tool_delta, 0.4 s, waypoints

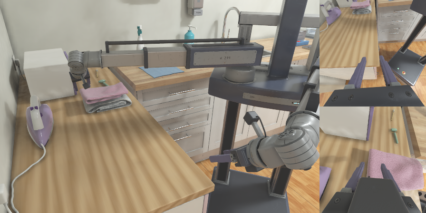R -384 468 1101, -18 76 62, 90 -13 42, 50. L 172 436 531, -37 63 68, 88 0 48, 40. Camera 1472, 0 47 89, 100 0 0

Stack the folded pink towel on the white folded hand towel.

R477497535498457499500 L500500500500500500500
